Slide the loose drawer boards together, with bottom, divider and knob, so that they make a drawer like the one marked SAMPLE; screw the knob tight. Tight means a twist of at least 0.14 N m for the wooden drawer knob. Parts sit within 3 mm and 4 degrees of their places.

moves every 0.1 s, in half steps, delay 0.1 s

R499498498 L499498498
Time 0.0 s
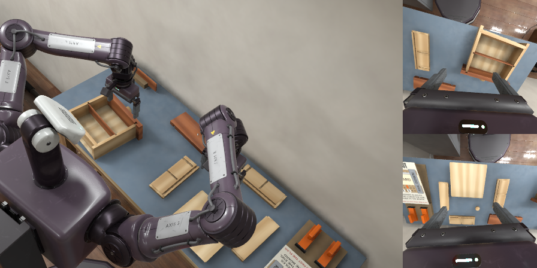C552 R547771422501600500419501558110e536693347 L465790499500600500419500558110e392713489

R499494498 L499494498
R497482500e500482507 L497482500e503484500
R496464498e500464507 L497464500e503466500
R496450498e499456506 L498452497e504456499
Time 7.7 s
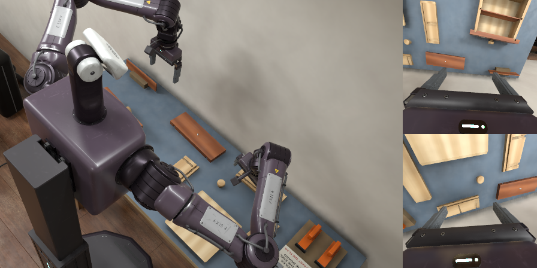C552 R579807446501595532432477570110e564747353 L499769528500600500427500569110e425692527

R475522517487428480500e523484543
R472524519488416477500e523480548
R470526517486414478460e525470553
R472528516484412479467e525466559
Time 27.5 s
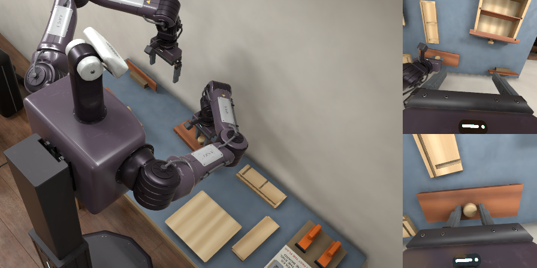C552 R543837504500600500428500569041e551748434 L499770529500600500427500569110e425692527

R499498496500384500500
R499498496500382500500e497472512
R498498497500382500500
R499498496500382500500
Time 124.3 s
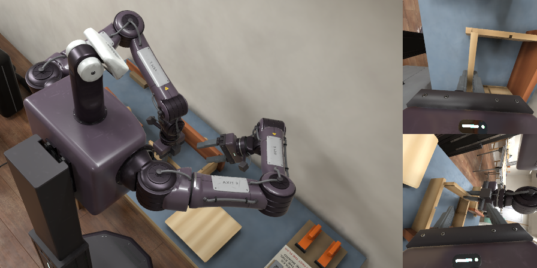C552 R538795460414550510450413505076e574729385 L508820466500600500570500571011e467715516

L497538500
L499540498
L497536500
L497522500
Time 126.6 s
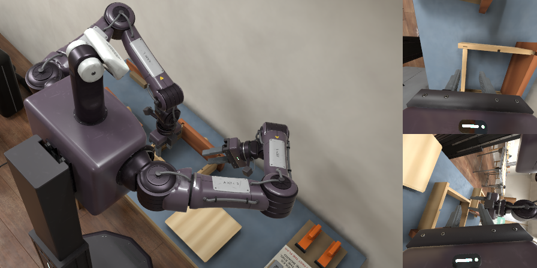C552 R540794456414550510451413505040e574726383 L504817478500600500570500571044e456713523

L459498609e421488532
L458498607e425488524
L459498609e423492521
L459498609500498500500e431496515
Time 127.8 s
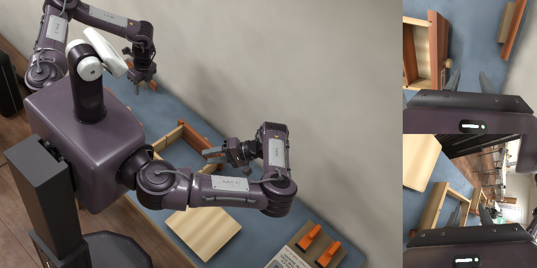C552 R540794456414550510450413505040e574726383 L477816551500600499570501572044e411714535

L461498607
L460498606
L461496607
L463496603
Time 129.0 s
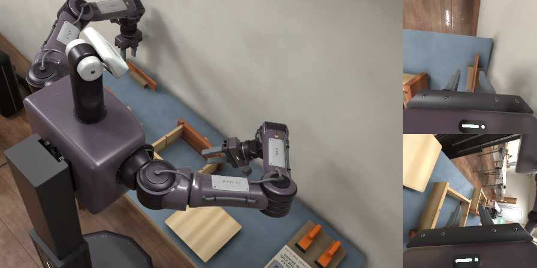C552 R540794456414550510450413505040e574726383 L460819597500600500569500572044e423722536

L500498497
hold
hold
R499500496
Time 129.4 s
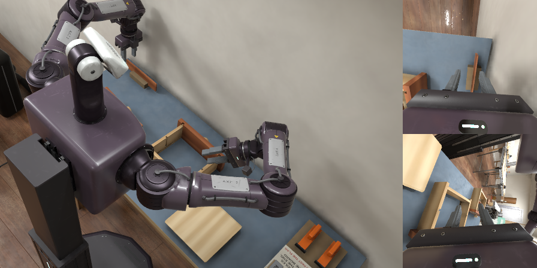C552 R540794456414550510450413505040e574726383 L460819597500600500569500572044e423723536

hold
hold
hold
L515504486500500500484
L533514477
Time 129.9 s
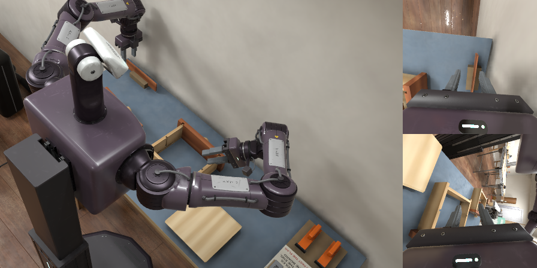C552 R540795456414550510450413505040e574726383 L460819597500600500569500572044e423723536

L553526467
L561534461500502500500
L547536469
L524534482
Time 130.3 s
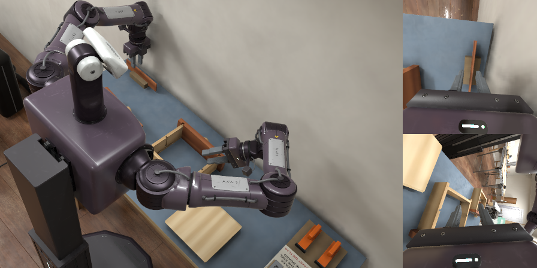C552 R540795456414550510450413505040e574726383 L471824591500600500570500572028e428726535

L506532491
L499530496
L496522498
L498512497
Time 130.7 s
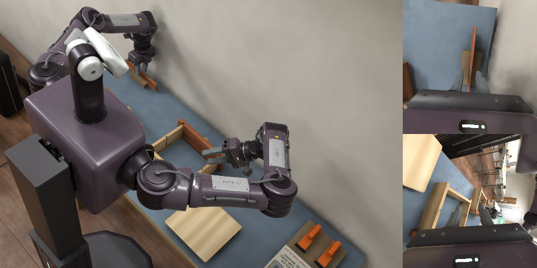C552 R540795456414550510450413505040e574726383 L474832589500600500570500572028e432730534

L499504496
L499500496
hold
L498498497500500500472
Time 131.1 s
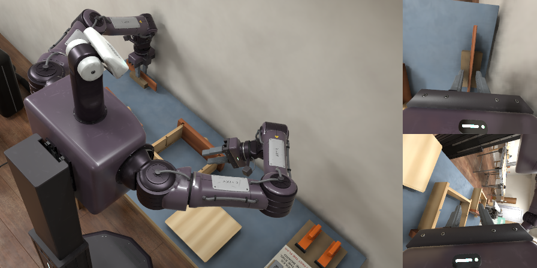C552 R540795456414550510450413505040e574726383 L474834589500600500570500572028e433732534

hold
hold
hold
hold
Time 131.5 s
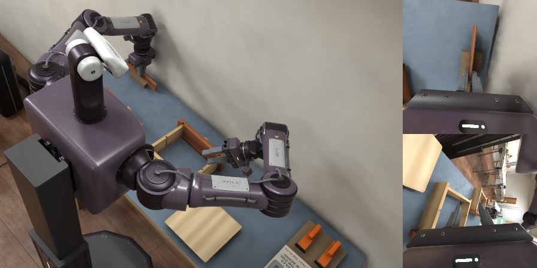C552 R540795456414550510450413505040e574726383 L474834589500600500570500572006e433732534

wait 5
L498496494
hold
hold
hold
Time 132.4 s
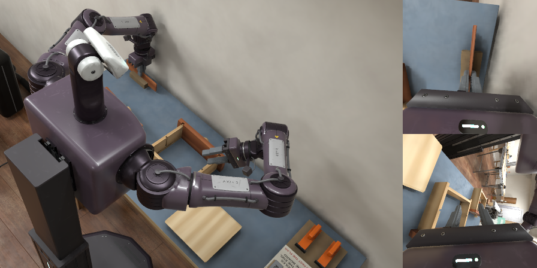C552 R540795456414550510450413505040e574726383 L475834589500600500570500572005e433732534

L496484495
L496466495
L496440495
L497420492
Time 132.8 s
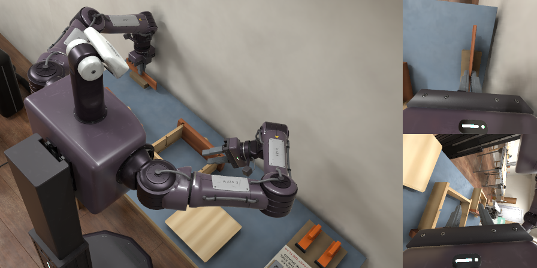C552 R540795456414550509450413505040e574726383 L475831589500600500570500572005e431729535

L502410483
L508414471
L522438443500500500500
L536466415
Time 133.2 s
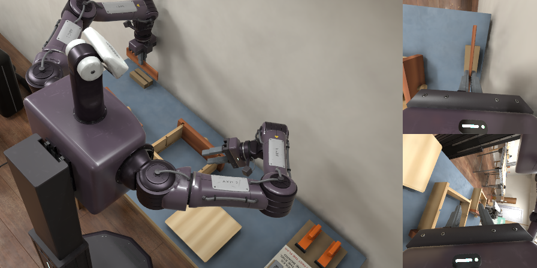C552 R540795456414550510450413505040e574726383 L476811584500600500570500572005e423718535

L544482396
L547490389
L548492388e516492498
L548492388e531478494
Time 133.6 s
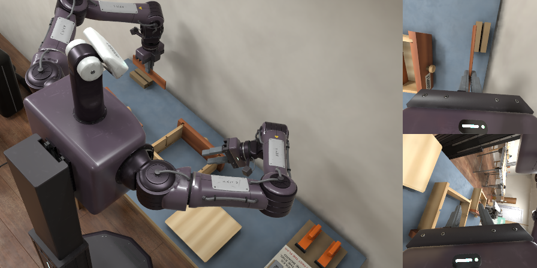C552 R540795456414550509451413505040e574726383 L485807565500600501570500572005e420716535

L548492388e540480493
L547494387e542492493
L547494387e552484489
L547492387e561480484
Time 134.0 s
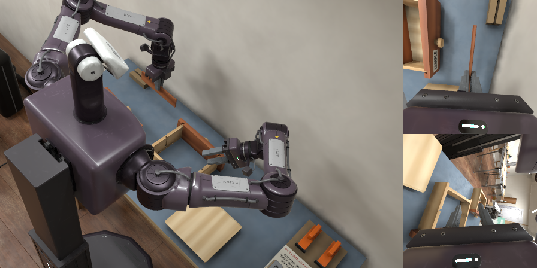C552 R540795455414550509451413505040e574726383 L497806541500600501570500572005e427713534

L548492388e562490483
L547492389e567498479
L547492389e574494472
L547492389e581486461
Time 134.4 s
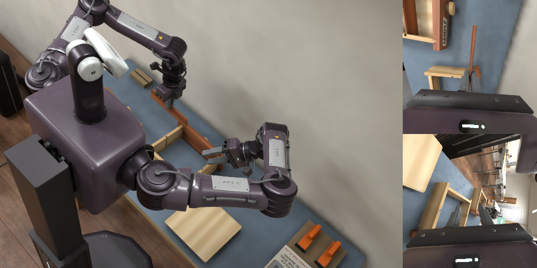C552 R541795455414550510451413505040e574726383 L508805516500600500570500572005e440709530

L547494389e580490457
L546494392e576502455
L541502401e571510454
L533512417e560514457
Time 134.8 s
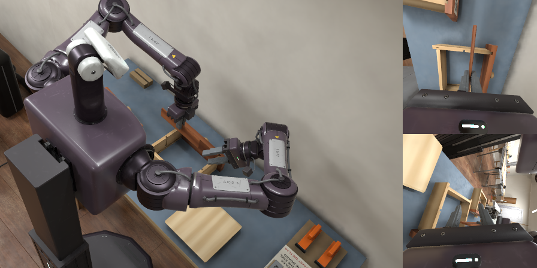C552 R541795455414550510451413505040e574726383 L519804492500600500570500572005e457707522

L520528447
R496498501 L506542475
L501540494
L497530500
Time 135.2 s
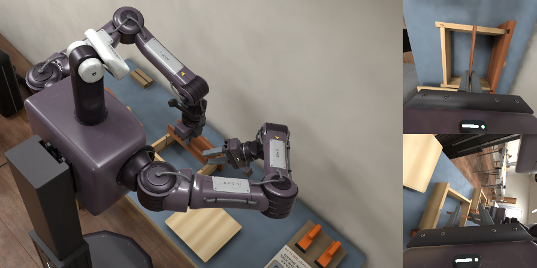C552 R541795455414550510451413505040e574726383 L525810479500600500570500572005e467712515

L497516500
L496506498
L497502500
hold
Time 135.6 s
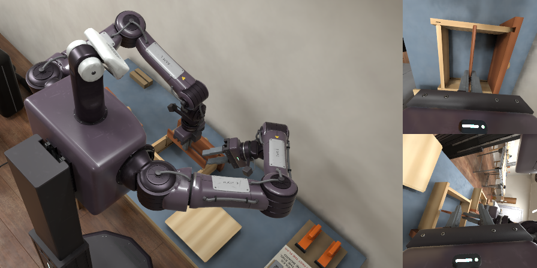C552 R541795456414550510451413505040e574726383 L525814479500600500570500572005e468715515

hold
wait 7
L496500501
L497500502
L497500502
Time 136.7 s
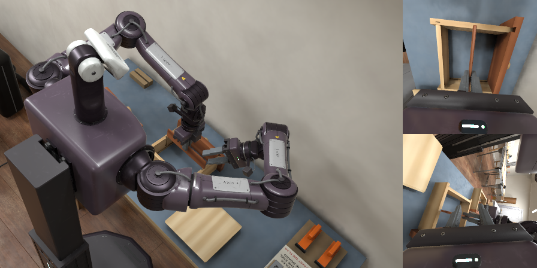C552 R541795455414550510451413505040e574726383 L525815479500600500570500572005e468715515

hold
hold
L496500501
hold
L494502502500502500500
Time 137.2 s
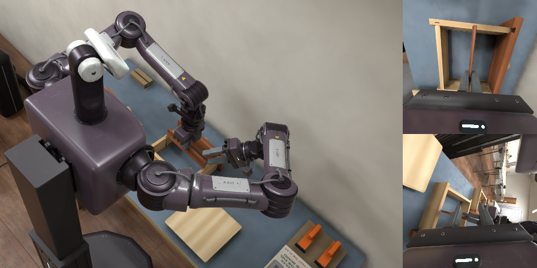C552 R541795455414550510451413505040e574726383 L525815480500600500570500572005e468715515

L492504503
L494506505
L495506504
L496506501
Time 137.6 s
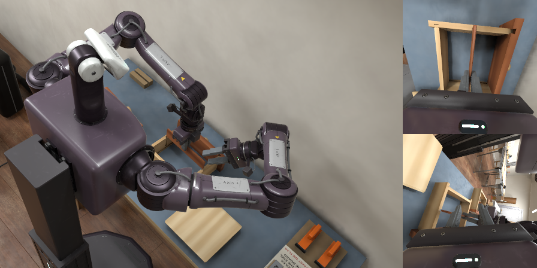C552 R541795455414550510451413505040e574726383 L524816480500600500570500571005e467715516

L496508501
L496506501
L497502500
L497500500
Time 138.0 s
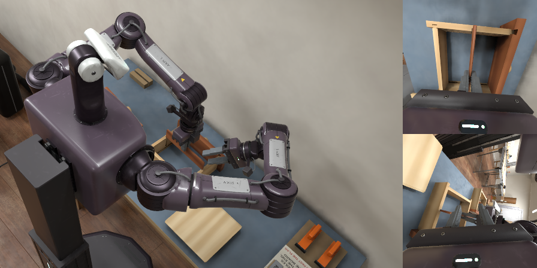C552 R541795455414550510451413505040e574726383 L524818481500600500570500571005e467717516

hold
hold
L497502500
L497506500
L497512500
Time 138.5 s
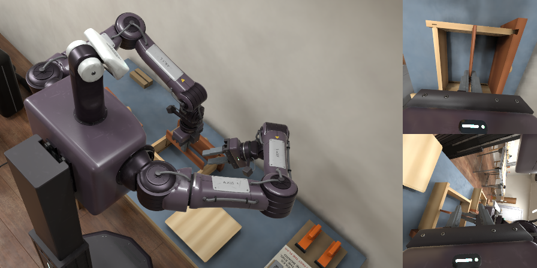C552 R541795455414550510451413505040e574726383 L524819481500600500570500571005e467717516

L497518500
L497530500
L497538500
L497540500
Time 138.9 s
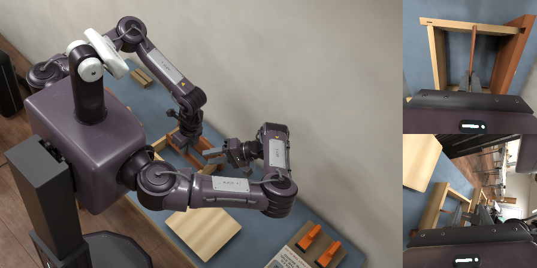C552 R541795455414550510451413505040e574726383 L524824480500600500570500571005e468720515

L497534500e508520494
L497522500e506510495
L496510501e503506498
L497504500e503504498
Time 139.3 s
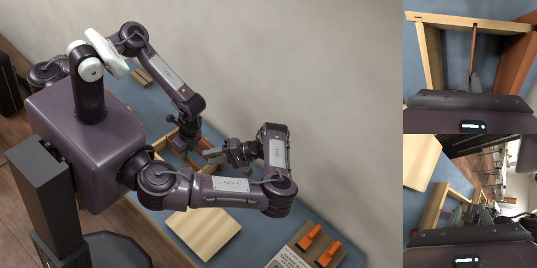C552 R541795455414550510451413505040e574726383 L524831480500600500570500571005e470724514

L497500500
hold
hold
L497500500500500500523
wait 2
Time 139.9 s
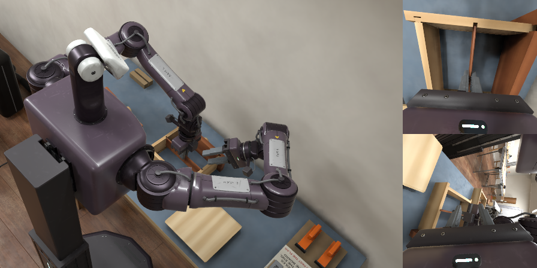C552 R541795455414550510451413505040e574726383 L524831480500600500570500571005e470724514

hold
hold
hold
hold
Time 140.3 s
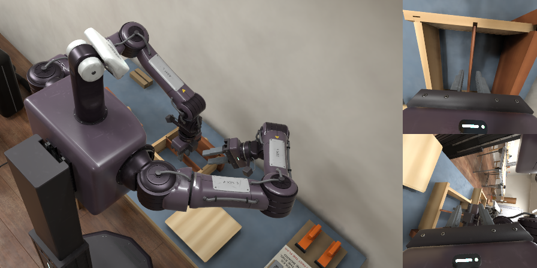C552 R541795455414550510451413505040e574726383 L524831481500600500570500571028e470724514

hold
hold
L497472500
L497446500
L496436501
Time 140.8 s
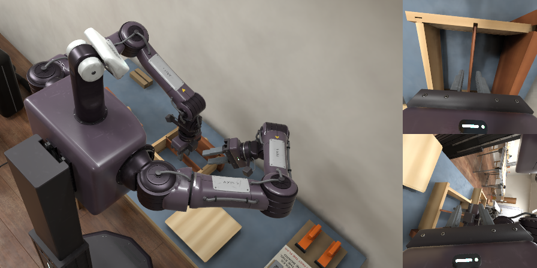C552 R541795455414550510451413505040e574726383 L524829480500600500570500571028e469723515

L496442501
L497464500
hold
hold
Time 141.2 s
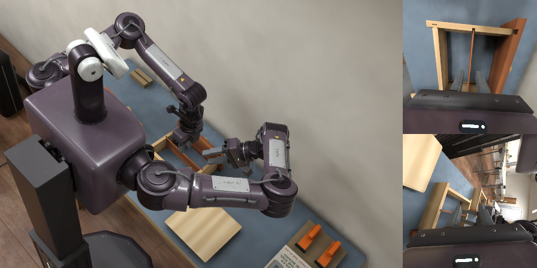C552 R541795455414550510451413505040e574726383 L524818480500600500570500571028e467717516

hold
hold
B496501493
B488504482
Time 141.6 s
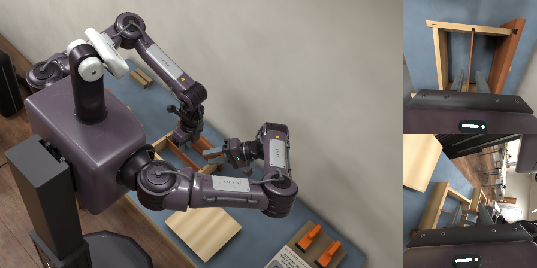C552 R541795455414550510451413505040e574726383 L524818481500600500570500571028e467717516

B480507469
B472510457
L492494496 B465513447
B460515439
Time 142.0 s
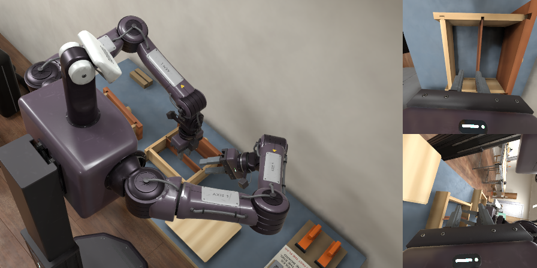C552 R537795443415550517451413509040e563726367 L523818470500600500576500565028e469717510

B457517432
B454519428
B453519426
B454519426
